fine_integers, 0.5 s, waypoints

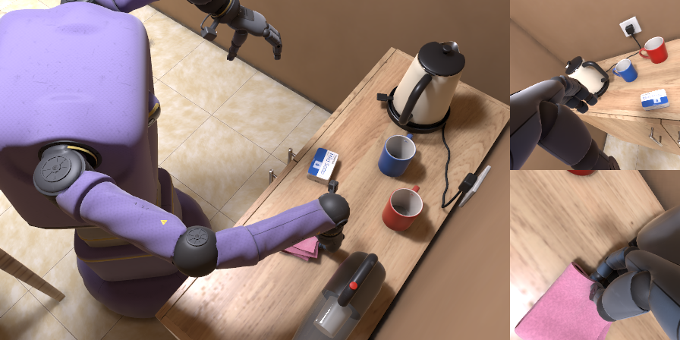R 594 -335 42, -49 33 -81, 66 -46 -59, 0, tips 21 53 95, 26 66 107, 7 66 107. L 484 -12 347, 0 0 -100, -100 0 0, 83, tips 17 11 104, 26 -92 107, 7 -92 107. Camera 419 -729 1081, 4 50 -87, 99 -11 -2
59429,-33459,4243,-22621,-11903,3918,0,2100,5291,9498,2632,6648,10687,718,6646,10686,48418,-1199,34744,22235,-22187,24,8260,1680,1080,10424,2632,-9181,10655,718,-9181,10655

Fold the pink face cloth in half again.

58529,-33613,3976,-22930,-11161,3758,0,2269,5679,9210,2632,6403,10636,718,6403,10636,48435,-1201,34728,22234,-22187,21,8260,1680,1079,10424,2632,-9181,10655,718,-9181,10655
